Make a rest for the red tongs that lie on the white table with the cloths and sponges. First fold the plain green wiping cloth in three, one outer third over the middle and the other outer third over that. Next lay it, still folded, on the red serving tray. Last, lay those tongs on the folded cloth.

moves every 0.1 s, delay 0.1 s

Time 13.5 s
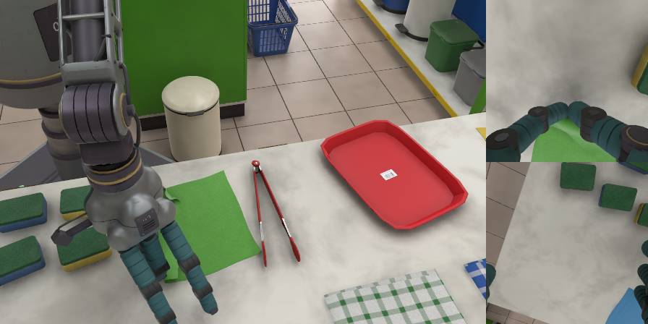C546 R376629325500600500579500561202t500381732i537616735m500616735r463616735e334471402 L456688362506599492437510577000t500515732i537355721m500491734r463355721e436541464

hold
hold
L500500502
L500503502
L500505502m500503499
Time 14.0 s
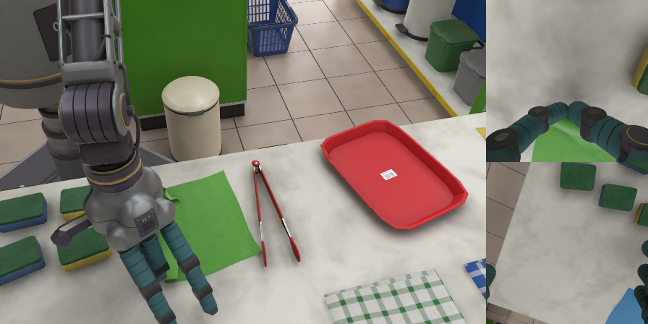C546 R376629325500600500579500561202t500381732i537616735m500616735r463616735e334471402 L456688362506599492437510577000t500515732i537355721m500491734r463355721e436541464

L499505502
L499505502t500499499
L499504502
L500502501
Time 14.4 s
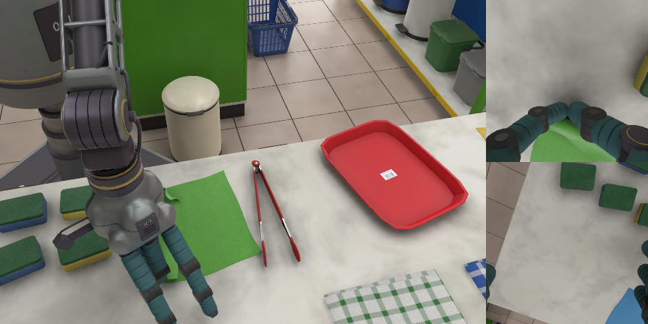C546 R376629325500600500579500561202t500381732i537616735m500616735r463616735e334471402 L456691362506599492437510577000t500515732i537355721m500490735r463355721e435544463

hold
Lt500496498i500507505m500507497r500507505
Lt500488495i500505504m500518491r500505504
Lt500492497i500511506m500512494r500511506
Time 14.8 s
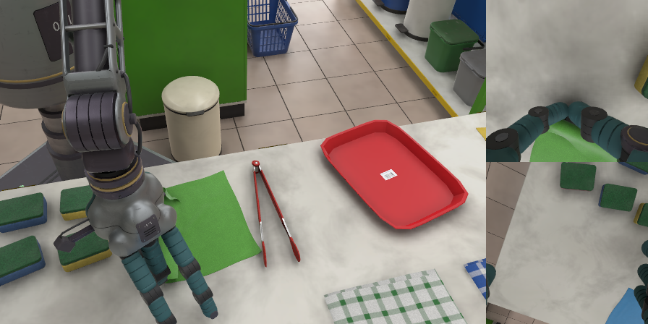C546 R376629325500600500579500561202t500381732i537616735m500616735r463616735e334471402 L456692362506599492437510577000t500516731i537356722m500491734r463356722e435545463

L500494502t500499500i500511506m500503499r500511506
L501485502t500501500m500501500r500508504
L504478503i500499499m500501499r500499499
L510478506i500492496r500492496
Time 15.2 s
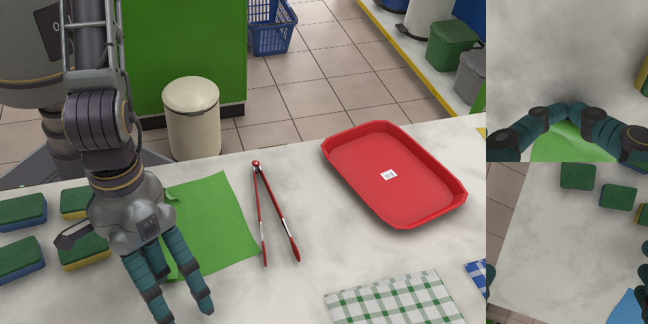C546 R376629325500600500579500561202t500381732i537616735m500616735r463616735e334471402 L456690362507599492437510577000t500516731i537369729m500491734r463368729e436543464

L516486509i500490494r500490494
L521495510i500492495r500492495
L519503509i500494497r500495497
L514510507i500496498r500496498
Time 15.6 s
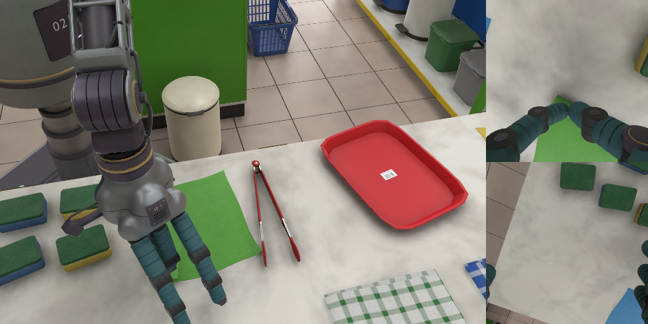C546 R376629325500600500579500561202t500381732i537616735m500616735r463616735e334471402 L462684365507599491437511577000t500516731i537359724m500491734r463359724e439538466

L506513504t500499499
L503512503
L503507503t500494498i500498498m500509497r500498499
L506503504t500485494i500500499m500523489r500501500
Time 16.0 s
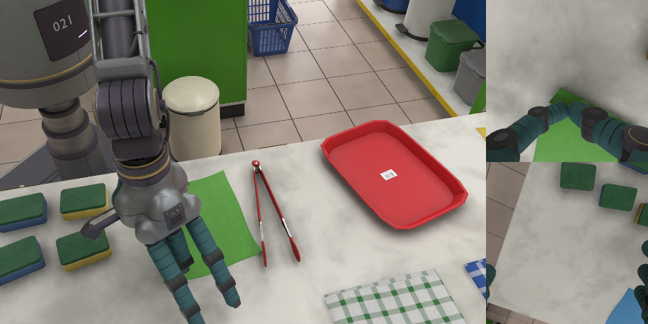C546 R376629325500600500579500561202t500381732i537616735m500616735r463616735e334471402 L466690366506600492437510577000t500516731i537356722m500491734r463355721e441543466

L509499504t500477490i500505503m500535481r500505503
L510498504t500477489i500510506m500535480r500509505
L510497504t500477489i500511506r500511506
L510497504i500511506r500511506
